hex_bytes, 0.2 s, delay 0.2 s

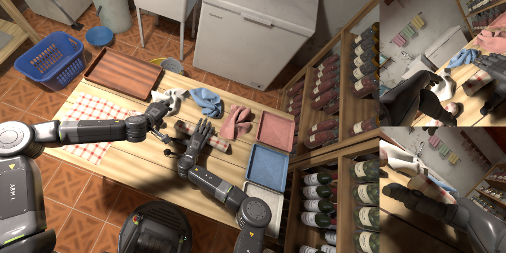R 117 884 305, 20 88 43, 35 -48 81, 96, tips 123 5 32, 27 144 96, 4 153 102, -18 145 97, -40 123 84. L -45 737 338, 9 98 18, -45 20 -87, 95, tips 15 8 124, 21 -101 126, 4 -102 125, -13 -102 122, -27 -99 105. Base. Camera 858, 9 92 38, 100 -9 0

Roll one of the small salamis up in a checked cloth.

7FC8928448008008000128008008008028097FB80080080080080080080D7F680A82777182D8378027C603E800800800800800800800800800800800800800800800800800800
